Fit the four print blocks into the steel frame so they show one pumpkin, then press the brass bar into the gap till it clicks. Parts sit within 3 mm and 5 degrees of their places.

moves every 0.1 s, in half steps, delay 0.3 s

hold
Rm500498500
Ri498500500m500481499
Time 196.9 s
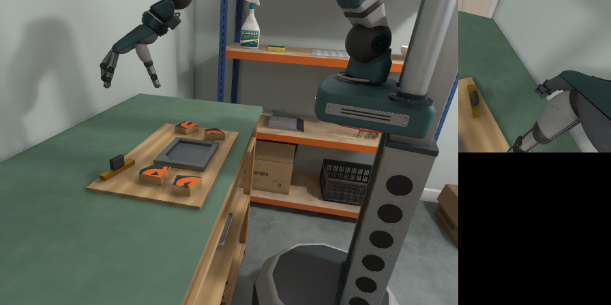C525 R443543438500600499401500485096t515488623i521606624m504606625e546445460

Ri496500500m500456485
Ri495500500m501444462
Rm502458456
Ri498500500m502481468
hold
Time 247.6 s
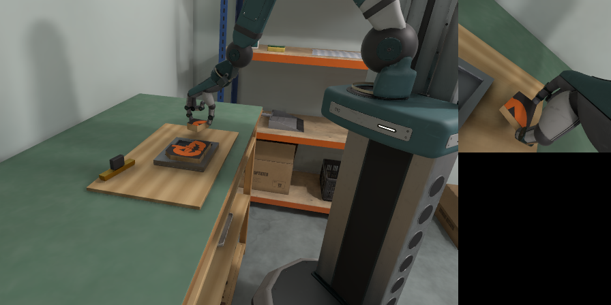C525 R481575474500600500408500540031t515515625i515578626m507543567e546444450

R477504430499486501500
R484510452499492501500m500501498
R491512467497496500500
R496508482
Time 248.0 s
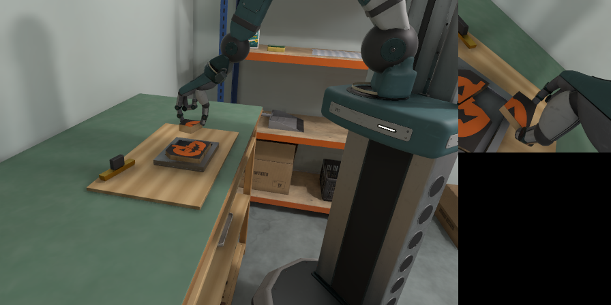C525 R477573458499600499404500528031t515515625i515578626m507543565e546443443

hold
R500500497
hold
hold
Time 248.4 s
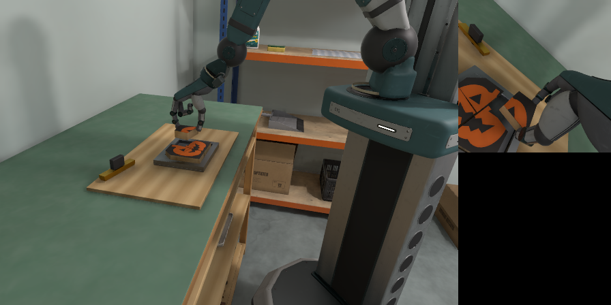C525 R475575453500600498403500526032t515515625i515578626m507544563e544444442

R501506499499502501500
R501514499
R500520500499502501500
R501524501
R503524500
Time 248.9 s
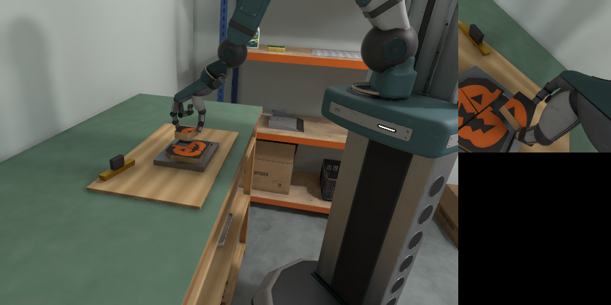C525 R476576453499600497404500527032t515515625i515578626m507544563e543445442

R503524500
R500520500
R499514501t501509499i500492499m500501500
R499510501t500503500i500497500m500501500
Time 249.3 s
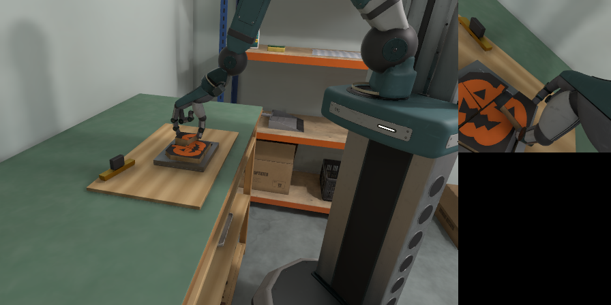C525 R476581453499600497404500528032t515515625i515578626m507544563e539448443

Rt500499500i500501500m500499500
R500502500t500497500i500503500m500499500
Rt500495500i500505500
Rt500494500i500506500m500499505
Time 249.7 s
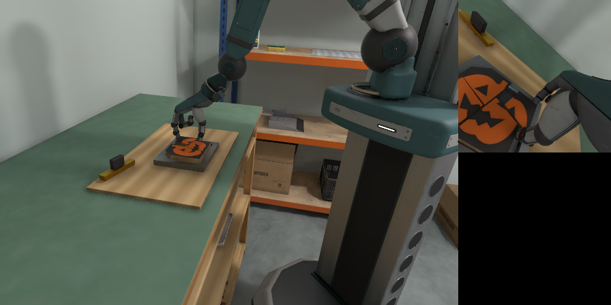C525 R476583453499600497404500528033t515514625i515578626m507545563e537449443

Rt500496500i500504500m500499507
R500498500m500500508
R499486501m500501506
R500472503t500506500i500495500m500501505
